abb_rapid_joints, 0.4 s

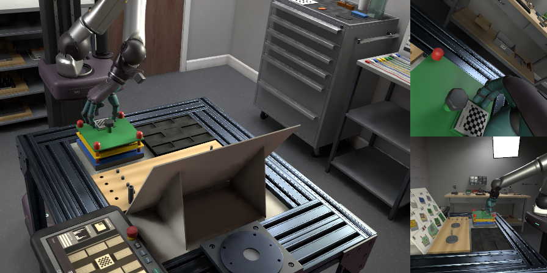R joints -62 40 -71 108 2 53 86, 471 -44 935, 1 1 -100, 2 -100 -1, 54, tips 15 11 124, 24 80 126, 5 81 125, -11 43 56, -22 42 51. Torso joints 615. Base. Camera 1597 -444 1643, -69 49 -53, 53 84 9
MoveAbsJ [-61.9,40.3,-70.5,107.9,1.6,53.2,86.1], vmax, fine, tool0;
g_MoveTo 54.1;
Set_thumb [14.5,11.3,124.2];
Set_index [24.0,80.1,125.5];
Set_middle [5.4,80.6,124.7];
Set_ring [-10.5,43.1,55.9];
Set_little [-22.1,41.6,50.6];
Set_torso [615.4];
Set_base [0.0,0.0,0.0];

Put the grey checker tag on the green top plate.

MoveAbsJ [-62.4,39.4,-71.4,107.4,1.1,54.4,85.8], vmax, fine, tool0;
g_MoveTo 54.8;
Set_thumb [14.5,12.3,124.2];
Set_index [24.0,81.8,125.6];
Set_middle [5.4,80.0,124.8];
Set_ring [-10.5,43.1,59.9];
Set_little [-21.1,39.6,55.6];
Set_base [0.0,0.1,0.0];
